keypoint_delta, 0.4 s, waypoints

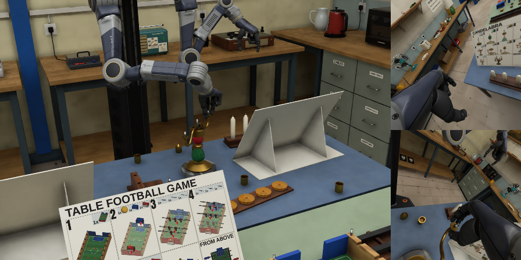R 32 606 1605, 3 100 8, 39 -9 92, 18, tips 15 29 125, 24 61 126, 5 63 126, -10 43 56, -22 42 51. L 234 444 1998, 0 100 0, -96 0 29, 43, tips 15 -7 124, 15 -87 126, 6 -44 74, -10 -40 66, -21 -39 60. Base. Camera 811, -1 39 92, 100 3 0

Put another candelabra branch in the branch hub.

R499501500492501479509497521t500488500i500515500m500513500r500496504l501497503 L500500500t500500500i500500500m500500500r500500500l500500500 B500500500
